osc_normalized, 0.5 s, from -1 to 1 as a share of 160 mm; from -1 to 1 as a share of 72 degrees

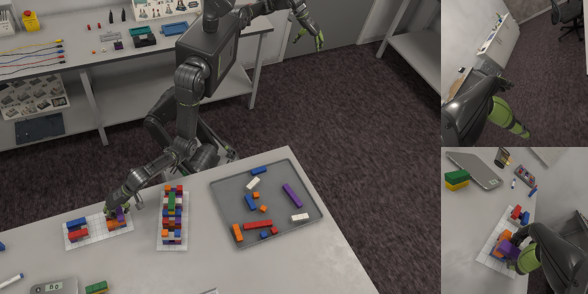R -44 -679 74, 0 -2 -100, -72 -69 1, 34, tips 15 22 125, 24 71 125, 7 71 125, -10 40 66, -22 39 60. L 367 344 367, 0 0 -100, -100 0 0, 96, tips 15 12 123, 21 -106 124, 4 -106 125, -13 -107 122, -28 -104 102. Base. Camera 542 -1142 1469, -21 55 -81, 90 42 6

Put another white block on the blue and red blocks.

[0.005, 0.001, 0.155, 0.000, 0.000, 0.000, 0.28, 0.000, 0.000, 0.000, 0.000, 0.000, 0.000, 0.000, 0.000, 0.000, 0.000, 0.000, 0.000, 0.000, 0.000, 0.000, 0.002, -0.001, 0.000, 0.000, 0.000, 0.000, -1.00, 0.000, 0.000, 0.000, 0.000, 0.000, 0.000, 0.000, 0.000, 0.000, 0.000, 0.000, 0.000, 0.000, 0.000, 0.000, 0.000, 0.000, 0.000]
